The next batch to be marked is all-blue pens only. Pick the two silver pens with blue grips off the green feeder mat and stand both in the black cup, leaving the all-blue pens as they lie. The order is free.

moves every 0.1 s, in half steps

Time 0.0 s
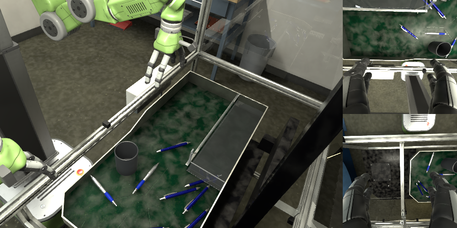C545 R434622307500600500554499584126t518426647i518574647m482574647r482426647e380586356 L506622420500600500446500416126t518574647i518426647m482426647r482574647e440586452

R498498502 L498498502
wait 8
Lt500499500i500501500m500501500r500499500
L498500500500502500500t500494500i500506500m500506500r500494500
L498502498498504500500t500488500i500512500m500512500r500488500
L497504494498506500500t500489500i500512500m500512500r500488500
L497506492498510500500t500491500i500511500m500511500r500489500
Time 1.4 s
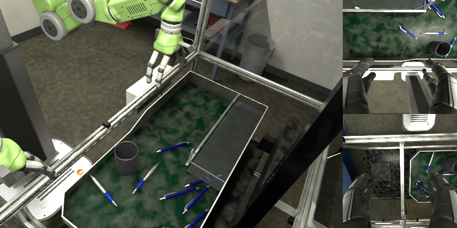C545 R434622307500600500554500584126t518426647i518574647m482574647r482426647e380586356 L506622419500600499444499417110t518563647i518437647m482437647r482563647e440586452

L498510486496514498500t500494500i500511500m500511500r500489500
L498514484494518497500t500495500i500511500m500511500r500489500
L498516480494520499500t500495500i500511500m500511500r500489500
L499516476494524499500t500493500i500511497m500511497r500489497
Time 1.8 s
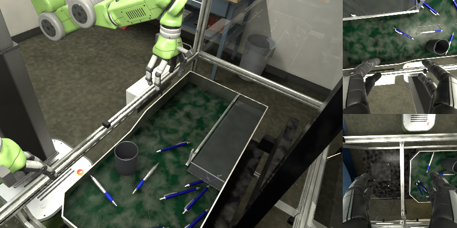C545 R434622307500600500554499584126t518426647i518574647m482574647r482426647e380586356 L506625415500600496434498425089t518555647i518450647m482450647r482550647e441590451

L497518473494526499500t500492500i500511493m500511493r500489493
L495520471492528497500t500491500i500512487m500512487r500488487
L495520473492528497500t500491497i500512487m500512487r500488487
L495520473492528499500t500491493i500511491m500511491r500489491e505518493
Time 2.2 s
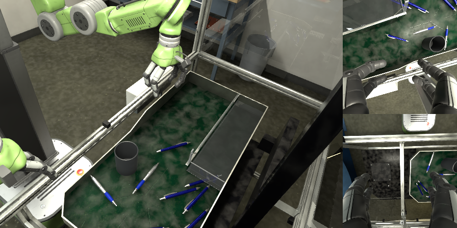C545 R434622307500600500554500584126t518426647i518574647m482574647r482426647e380586356 L506629409500600492420495440062t518545646i518466635m482466635r482534635e441595449

L495520473492528499500t500492490i500510496m500510496r500490496e505510493
L495518471492528497500t500489487i500509499m500509499r500491499
L495518471492528497500t500489490i500506499m500506499r500494499
L495520473492528499500t500491494i500505499m500505499r500495499
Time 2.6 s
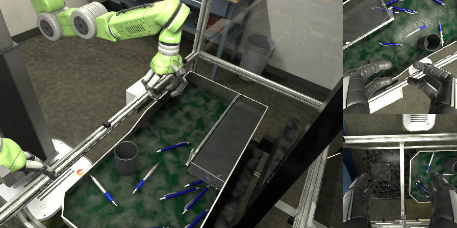C545 R434622307500600500554500584126t518426647i518574647m482574647r482426647e380586356 L505634403499599487410494457038t518531632i518477631m482477631r482523631e442598447

L495522473492526499500t500494499i500503500m500503500r500497500e507512493
L495520471492526497500t500495500i500502500m500502500r500498500e503508490
L497520472492528497500t500495500e505512489
L497520472492528499500t500496499i500502499m500502499r500498499
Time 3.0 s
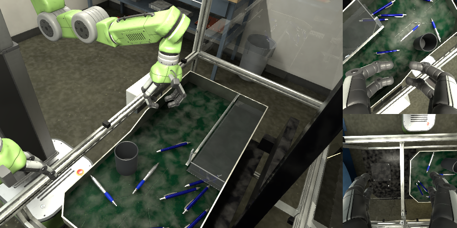C545 R434622307500600500554499584126t518426647i518574647m482574647r482426647e380586356 L504638397497598482403493476028t518523631i518480631m482480631r482520631e443600445

L497520472492528499500t500495498i500505498m500505498r500495498
L497520472492528497500t500499500i500501500m500501500r500499500
L497520473492528497500t500499501i500498501m500498501r500502501
L497516473492528497500t500500501i500497501m500497501r500503501
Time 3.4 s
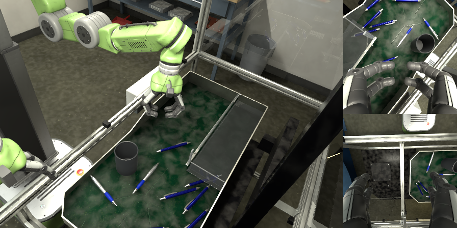C545 R435622307500600500554499584126t518426647i518574647m482574647r482426647e380586356 L504643390494597478400493497023t518520630i518482630m482482630r482518630e445603443

L497516472492528499500
L499518470492528499500
L497518472492526499500
L495518471492526497500
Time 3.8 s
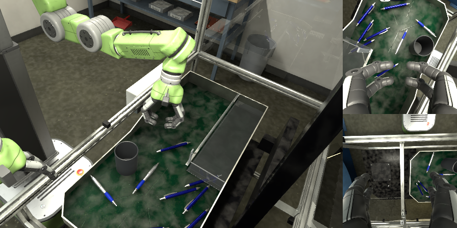C545 R434622307500600500554500584126t518426647i518574647m482574647r482426647e380586356 L504647384490596475402494518024t518520631i518480630m482480630r482520630e447605440

L495520471492528497500
L497522472492528497500
L497522473492526497500
L497520475494524497500
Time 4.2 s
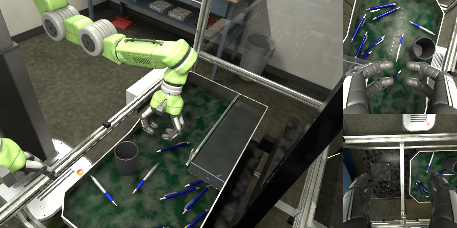C545 R434622307500600500554500584126t518426647i518574647m482574647r482426647e380586356 L504651377486595473407497537024t518520631i518480630m482480630r482520631e449606437

L497514477494522499500
L496512481494520499500
L496510485494516499500
L495508489496512498500
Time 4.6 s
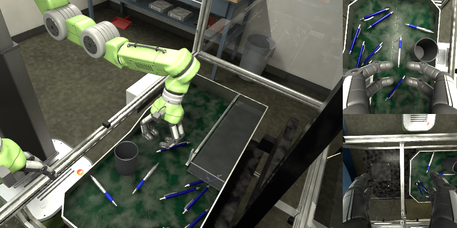C545 R434622307500600500554499584126t518426647i518574647m482574647r482426647e380586356 L503655373482594472414498550024t518520631i518480630m482480630r482520631e451606435

L497502494498508498500
L496502498498504500500
hold
L498500502
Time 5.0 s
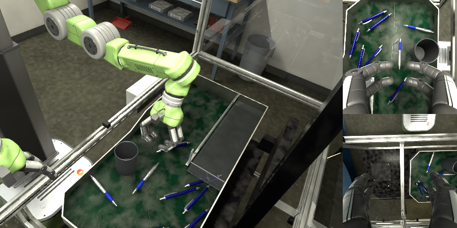C545 R434622307500600501554499584126t518426647i518574647m482574647r482426647e380586356 L503656371481594471416500554024t518520631i518480630m482480630r482520631e452606434

hold
L498498502
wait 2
L496498504
L495496506
hold
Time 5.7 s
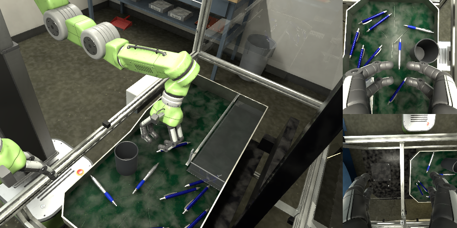C545 R434622307500600501554499584126t518426647i518574647m482574647r482426647e380586356 L503655371481594471415500553024t518520631i518480630m482480630r482520631e451607434

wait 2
Lt500502502i500498502m500498502r500502502
Lt500513511i500487511m500487511r500513511e507504495
Lt500533517i500467517m500467517r500533517
L498498502t500542513i500459514m500459514r500541514
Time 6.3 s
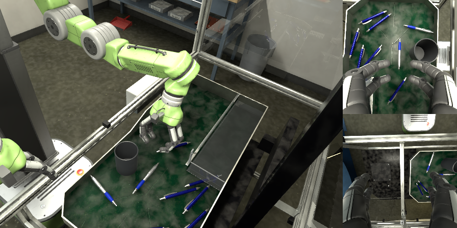C545 R434622307500600500554499584126t518426647i518574647m482574647r482426647e380586356 L503655372481594471416500553052t518534642i518466642m482466642r482534642e451607434

Lt500534505i500464505m500464505r500536505
Lt500523499i500476499m500476499r500524499
hold
Lt500506499i500494499m500494499r500506499
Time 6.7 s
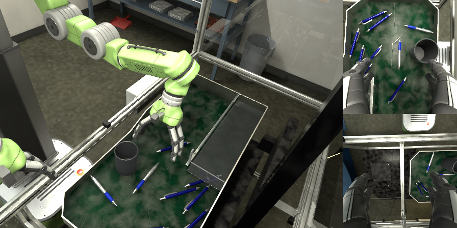C545 R434622307500600500554499584126t518426647i518574647m482574647r482426647e380586356 L503655372481594471415500553126t518572647i518428647m482428647r482572647e451607434

hold
hold
Lt500491500i500506500m500506500r500494500
Lt500487500i500512500m500512500r500488500
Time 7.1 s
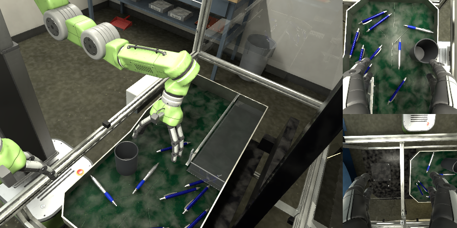C545 R434622307500600500554499584126t518426647i518574647m482574647r482426647e380586356 L503655372481594471415500553123t518569647i518430647m482430647r482570647e451607434

L498500502502500498500i500512500m500512500r500488500
L498500500504500498500t500492500i500511500m500511500r500489500
L498500500504500498500t500494500i500511500m500511500r500489500
L498500500504500498500t500495500i500511500m500511500r500489500
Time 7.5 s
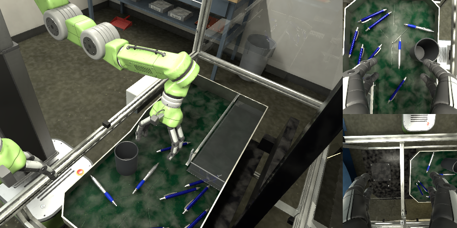C545 R434622307500600500554499584126t518426647i518574647m482574647r482426647e380586356 L503656371482595474415499553096t518557647i518445647m482445647r482555647e452606433

L498502500506502497500t500495500i500511500m500511500r500489500
L496500498506502497500t500494500i500511500m500511500r500489500
L496500498506500497500t500493500i500511500m500511500r500489500
L496502498506500497500t500492500i500512500m500511500r500489500
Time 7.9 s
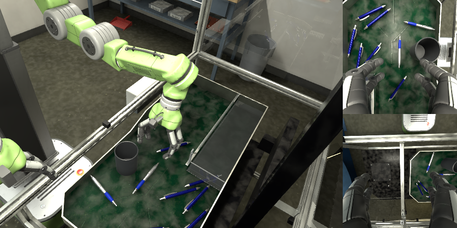C545 R434622307500600500554499584126t518426647i518574647m482574647r482426647e380586356 L503656371484596478416498554076t518550647i518458647m482458647r482542647e451605431

L496500498506500497500t500491500i500512500m500512500r500488500
L496500498508500497500t500491500i500512500m500512500r500488500
L498500500508500497500t500491500i500512500m500512500r500488500
L496500498506500497500t500489500i500511500m500511500r500489500
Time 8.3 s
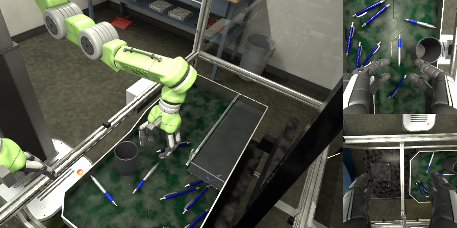C545 R434622307500600500554499584126t518426647i518574647m482574647r482426647e380586356 L503657370486598484416497554050t518538647i518472647m482472647r482528647e451604429

L496502500506500497500t500488500i500506500m500506500r500494500
L496502500506500497500t500487500i500504500m500505500r500495500
L498502500506500497500t500496499i500506499m500506499r500494499
L496502498506500497500t500488496i500519493m500520493r500481493
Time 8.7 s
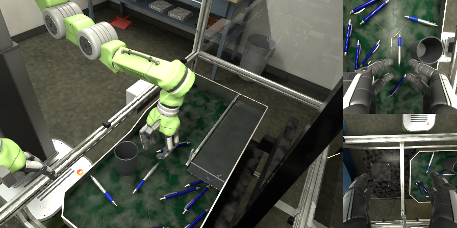C545 R434622307500600500554499584126t518426647i518574647m482574647r482426647e380586356 L502658369488599488416496554031t518526647i518480646m482480646r482520646e451603427

L496502498508500497500t500496500i500500499m500500499r500500499
L496502498506500497500t500492499i500506498m500506498r500493498
L496500500506500497500t500502501i500490503m500490503r500510503
L496500500506500497500t500502501
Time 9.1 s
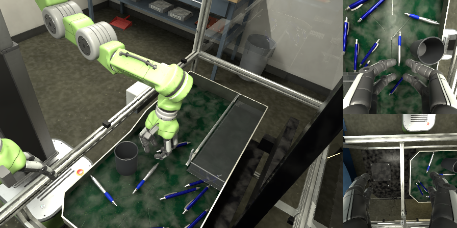C545 R434622307500600501554499584126t518426647i518574647m482574647r482426647e380586356 L502658368490599494416495554021t518520646i518483645m482483645r482517645e451601424

L498500500508502497500r500507502
L498502500506502497500i500497501
L498500500506500497500
L496502500506500497500
